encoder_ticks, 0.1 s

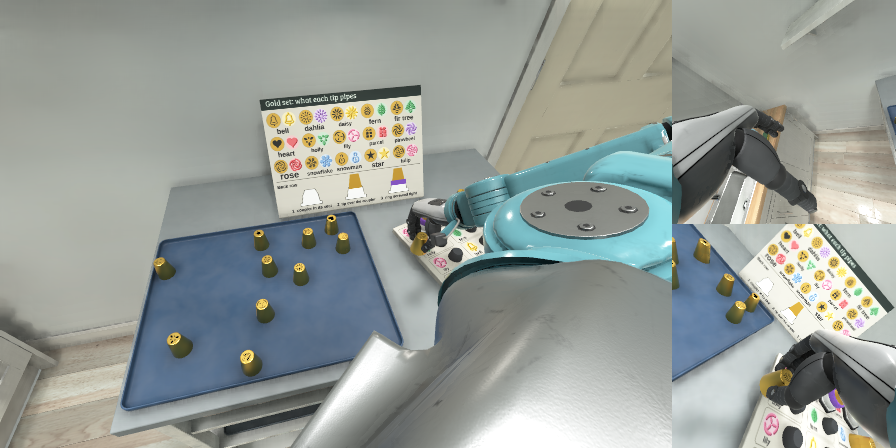R joints 72 121 -114 132 13 -33 88, 226 -519 904, 0 0 -100, 86 -50 0, 23, tips 16 27 124, 22 65 126, 4 65 126. L joints 124 26 -53 64 67 -115 31, 520 226 1427, 0 0 -100, -100 0 0, 96, tips 15 12 123, 21 -106 124, 4 -106 125. Torso joints 347. Base. Head -52 46. Camera 104 -63 1404, 43 -55 -72, -79 -62 0
2862,3428,747,3546,2200,1671,3051,23,16,27,124,22,65,126,4,65,126,3455,2340,1442,2781,2809,736,2400,96,15,12,123,21,-106,124,4,-106,125,347,0,0,2048,1456,2572

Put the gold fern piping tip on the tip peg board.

2875,3441,749,3529,2232,1630,3093,8,18,40,121,21,56,124,4,61,124,3455,2340,1442,2782,2809,736,2400,96,15,12,123,21,-106,124,4,-106,125,347,0,0,2048,1457,2572
